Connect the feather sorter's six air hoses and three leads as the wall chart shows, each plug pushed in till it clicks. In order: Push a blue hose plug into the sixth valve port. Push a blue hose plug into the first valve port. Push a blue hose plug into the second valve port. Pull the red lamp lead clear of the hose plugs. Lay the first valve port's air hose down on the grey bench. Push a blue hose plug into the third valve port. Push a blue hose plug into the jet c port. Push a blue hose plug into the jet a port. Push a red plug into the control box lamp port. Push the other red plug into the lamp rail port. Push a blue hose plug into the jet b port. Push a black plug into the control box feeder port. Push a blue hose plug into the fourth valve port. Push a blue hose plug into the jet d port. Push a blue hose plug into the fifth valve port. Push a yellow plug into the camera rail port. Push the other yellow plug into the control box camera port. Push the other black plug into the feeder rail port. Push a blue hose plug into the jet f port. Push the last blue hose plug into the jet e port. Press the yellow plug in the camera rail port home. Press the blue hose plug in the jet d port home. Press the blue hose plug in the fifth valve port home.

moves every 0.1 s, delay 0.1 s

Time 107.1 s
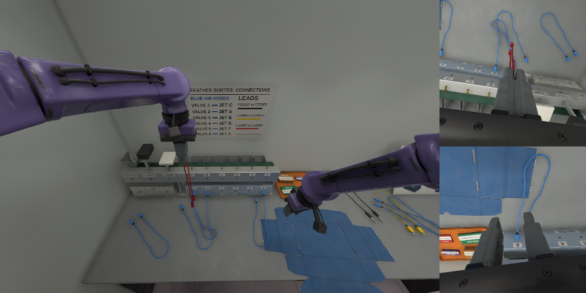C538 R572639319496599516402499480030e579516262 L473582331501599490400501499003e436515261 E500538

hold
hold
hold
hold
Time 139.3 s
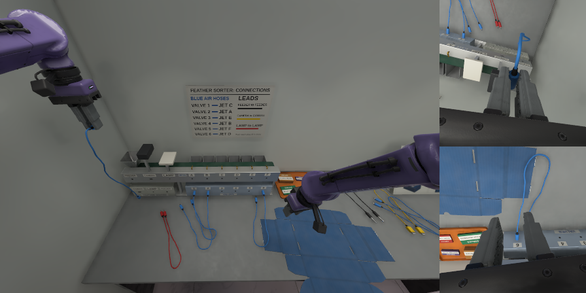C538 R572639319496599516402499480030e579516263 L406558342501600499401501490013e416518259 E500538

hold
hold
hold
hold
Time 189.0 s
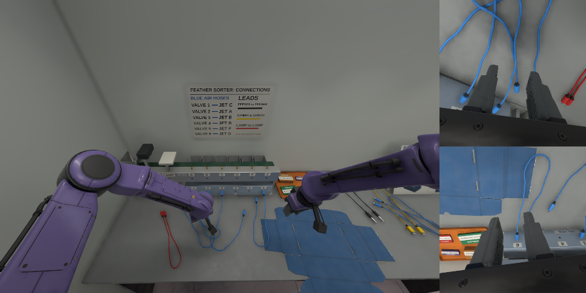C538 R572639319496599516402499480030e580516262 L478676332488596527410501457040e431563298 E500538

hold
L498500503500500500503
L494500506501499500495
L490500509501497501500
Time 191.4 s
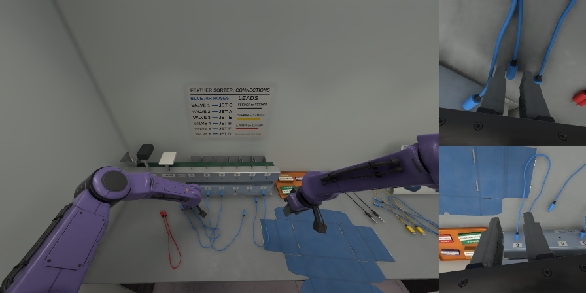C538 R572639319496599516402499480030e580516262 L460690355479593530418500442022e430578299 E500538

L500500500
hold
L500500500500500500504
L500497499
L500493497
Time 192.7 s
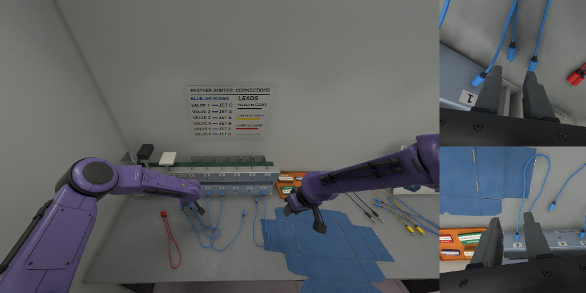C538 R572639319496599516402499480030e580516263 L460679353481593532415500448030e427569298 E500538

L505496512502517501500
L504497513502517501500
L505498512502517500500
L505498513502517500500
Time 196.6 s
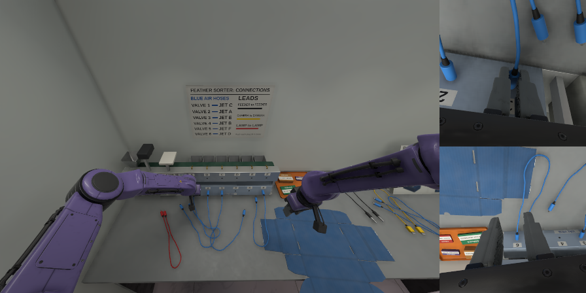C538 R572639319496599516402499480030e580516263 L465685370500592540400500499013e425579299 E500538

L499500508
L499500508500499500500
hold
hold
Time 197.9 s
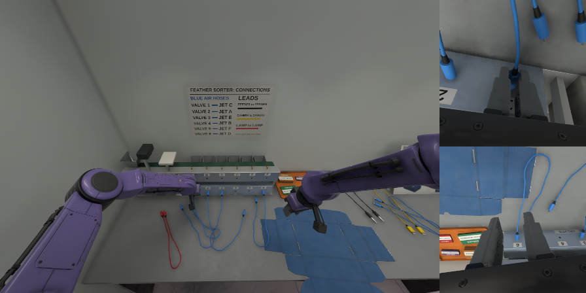C538 R572639319496599516402499480030e580516262 L465684369500592539400501498013e425579298 E500538

hold
hold
L500500497
L500500496
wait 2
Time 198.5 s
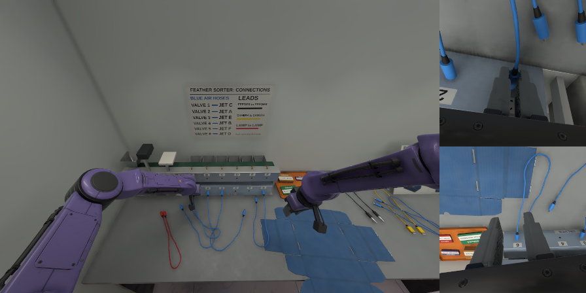C538 R572639319496599516402499480030e580516262 L465684369500592540400501498013e425579298 E500538

hold
L500500497
L500500497499500500514
hold
hold
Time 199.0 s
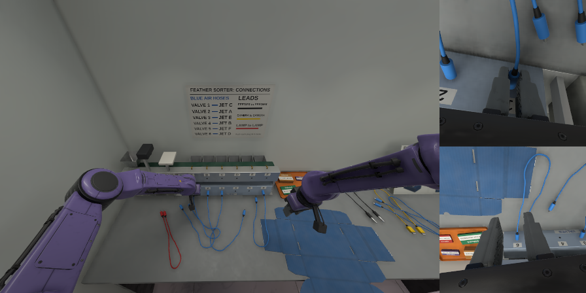C538 R572639319496599516402499480030e580516262 L465685369500592539400501498026e425579298 E500538

hold
L500499500
L500496498
L500491495
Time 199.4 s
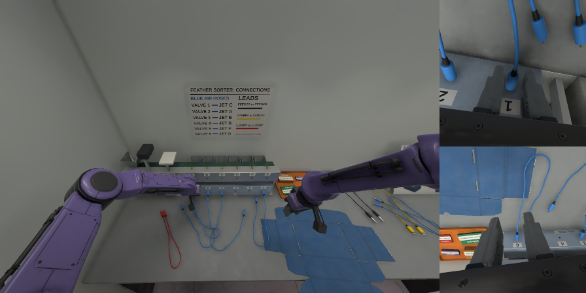C538 R572639319496599516402499480030e580516262 L465684369500592539400501498027e425578298 E500538

L500486492e492489498
L500483490
L499486484500497500500
L498492478500494500500
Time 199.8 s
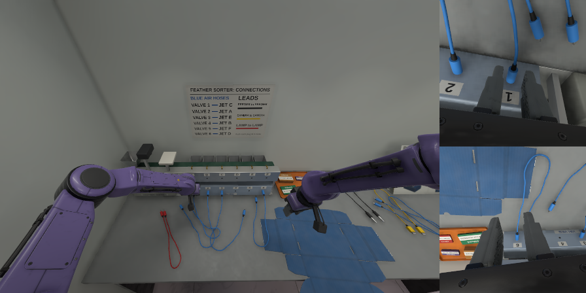C538 R572639319496599516402499480030e580516262 L465679366500592539400501498027e423574298 E500538

L495498477499489500500
L494501480499486500500
L493503483498483500500e502497500
L493504485498483500500
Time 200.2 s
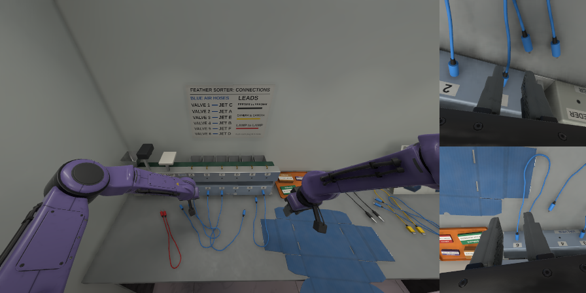C538 R572639319496599516402499480030e580516262 L463678358495592538401501484027e422569297 E500538

L493504487498483500500
L493504488499483500500
L493504488499483500500
L493504489499483500500e502502501
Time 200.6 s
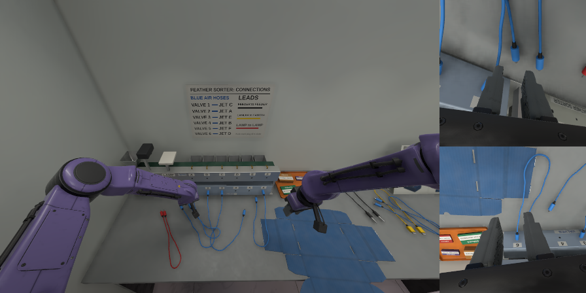C538 R572639319496599516402499480030e580516262 L461679353487593534407501463027e423568297 E500538

L493504490499484500500
L494505492499487500500
L495504494499490500500
L497503496499493500500
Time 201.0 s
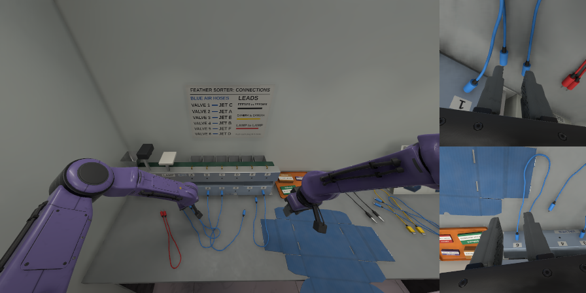C538 R572639319496599516402499480030e580516262 L458681350481593530416500446027e424569297 E500538

hold
hold
hold
L499502500500500501500
L499505501
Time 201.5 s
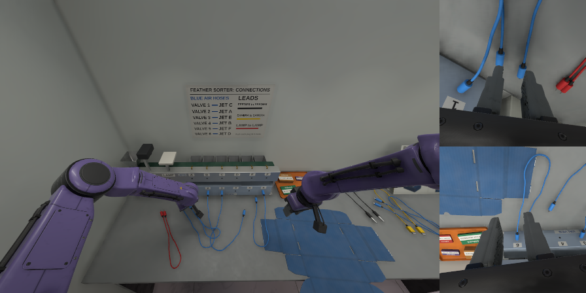C538 R572639319496599516402499480030e580516262 L457682349480594529418500442027e425569298 E500538

L498508501
L498511502501499500503
L497513503
L498515504500500500496
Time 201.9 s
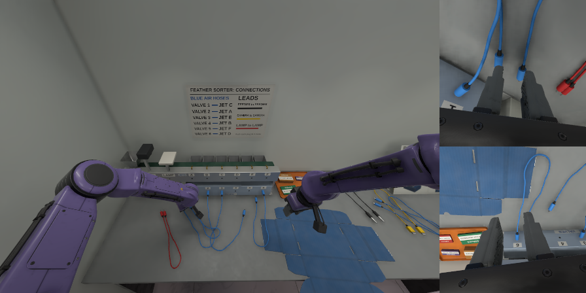C538 R572639319496599516402499480030e580516262 L457684349479593529419500442030e426571298 E500538

L501513507500500500500
L504511507
L507506508
L508503506
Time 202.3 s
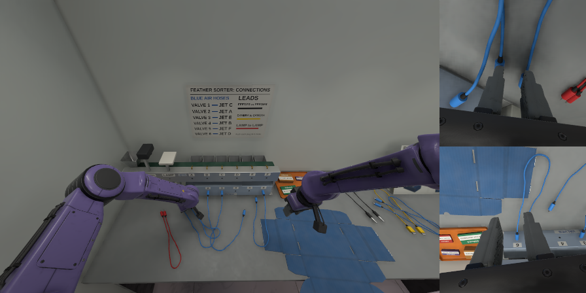C538 R572639319496599516402499480030e580516262 L457689352479593529419500442026e428576299 E500538

L508500505
L506500504
hold
hold
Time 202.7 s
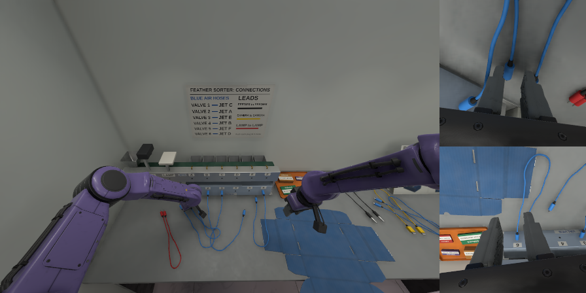C538 R572639319496599516402499480030e580516262 L460690354479593529419500442026e430577299 E500538

hold
L500502501
L499504501
L499507502
L499508503501500500500e500510500
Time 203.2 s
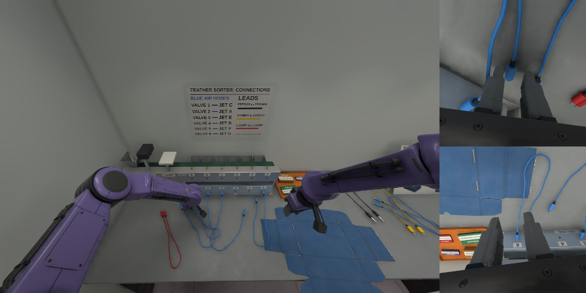C538 R572639319496599516402499480030e580516262 L460691354479593529419500441026e431578299 E500538

L500508504
L500508503
L500506503
L500504502
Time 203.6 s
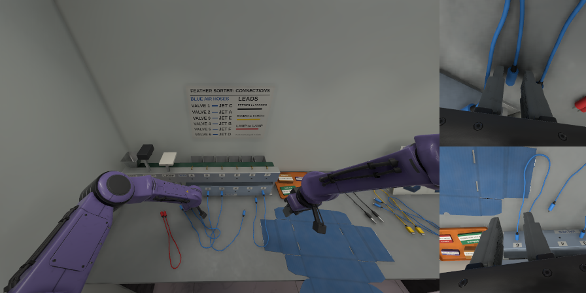C538 R572640319496599516402499480030e580516263 L460695355479593530419500441026e431582299 E500538

L500502501
hold
hold
L500501501500500500475
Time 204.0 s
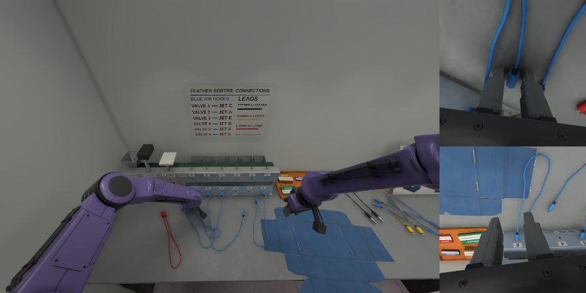C538 R572640319496599516402499480030e580516263 L459696356479593530419500442025e432583300 E500538

hold
hold
hold
hold
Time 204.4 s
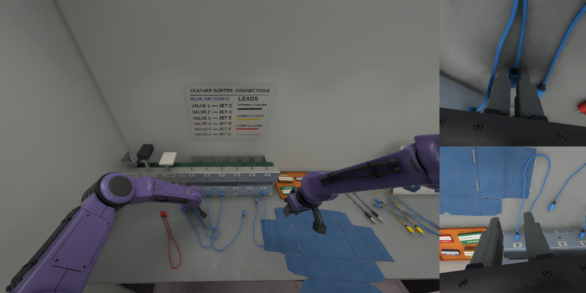C538 R572640319496599516402499480030e580516263 L460695356479593530419500442013e432583300 E500538

hold
L498497499
L497492498500501500500
L496484497500502500500
L496478496500503500500
L497472496500503500500
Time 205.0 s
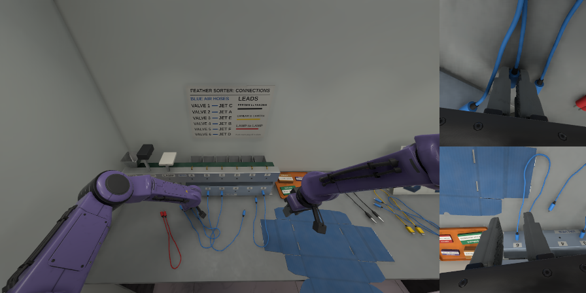C538 R572640319496599516402499480030e580516263 L459693355479593530418500443013e430580299 E500538

L499469495500504500500e486476496
L502468495500505500500
L503469495500507500500
L505468495499508500500
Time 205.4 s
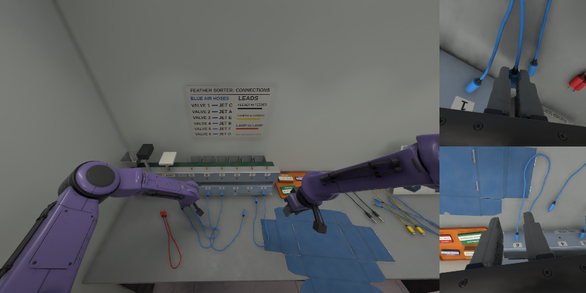C538 R572639319496599516402499480030e580516262 L458682354481593532415501447013e425571298 E500538

L507469495499509500500
L511470496499510500500e491481494
L515473496500512501500
L522478497500512500500
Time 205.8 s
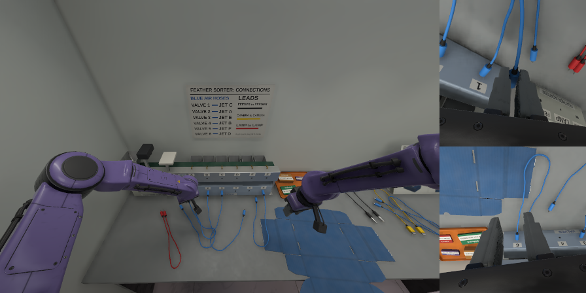C538 R572639319496599516402499480030e580516262 L461670352485593533410501457013e422562295 E500538

L527483498500512500500
L531486501500510500500e510497501
L532488502500510500500
L531488504500510500500
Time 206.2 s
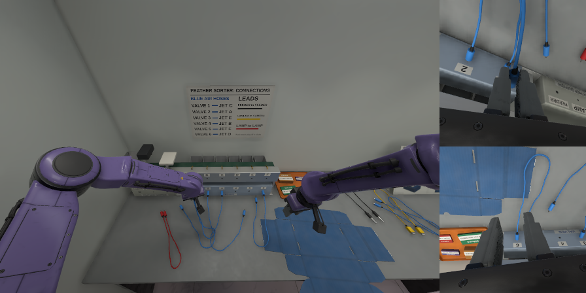C538 R572639319496599516402500480030e580516263 L470663351490593535404500471013e424559295 E500538

L531489504500509500500
L531491505500509500500
L532493506500509500500e515505504
L532493509500508499500
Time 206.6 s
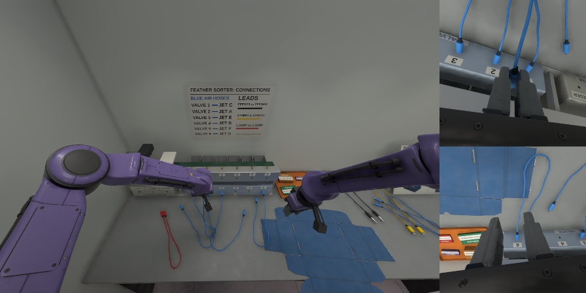C538 R572639319496599516402500480030e580516262 L482659353493593536402500482013e429558296 E500538

L531494510500507499500
L531496512500507500500
L531497512501507500500e519512504
L531497514501506500500
